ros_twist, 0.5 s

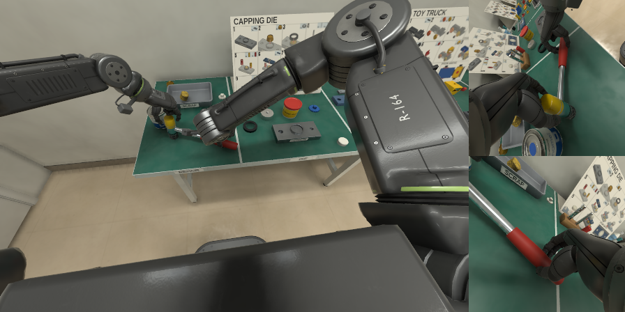R 485 -11 30, 1 0 -100, 94 -35 1, 21, tips 12 21 104, 19 55 105, 5 55 105, -9 36 47, -18 35 42. L 547 161 94, 8 17 -98, -26 96 14, 27, tips 13 -11 105, 12 -67 105, 5 -36 62, -9 -34 55, -18 -33 50. Base. Camera 123 -8 479, 54 -7 -84, -13 -99 0

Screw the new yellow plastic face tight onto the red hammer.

right_twist: {linear: {x: 0.000, y: 0.000, z: -0.001}, angular: {x: 0.00, y: 0.00, z: 0.00}}
right_gripper: {position: 0.007}
right_thumb: {thumb_x: 0.000, thumb_y: 0.000, thumb_z: 0.000}
right_index: {index_x: 0.000, index_y: 0.000, index_z: 0.000}
right_middle: {middle_x: 0.000, middle_y: 0.000, middle_z: 0.000}
right_ring: {ring_x: 0.000, ring_y: 0.000, ring_z: 0.000}
right_little: {little_x: 0.000, little_y: 0.000, little_z: 0.000}
left_twist: {linear: {x: 0.000, y: 0.000, z: 0.000}, angular: {x: -0.15, y: -0.24, z: 1.55}}
left_gripper: {position: 0.028}
left_thumb: {thumb_x: 0.000, thumb_y: 0.000, thumb_z: 0.000}
left_index: {index_x: 0.000, index_y: 0.000, index_z: 0.000}
left_middle: {middle_x: 0.000, middle_y: 0.000, middle_z: 0.000}
left_ring: {ring_x: 0.000, ring_y: 0.000, ring_z: 0.000}
left_little: {little_x: 0.000, little_y: 0.000, little_z: 0.000}
cmd_vel: {linear: {x: 0.000, y: 0.000}, angular: {z: 0.000}}
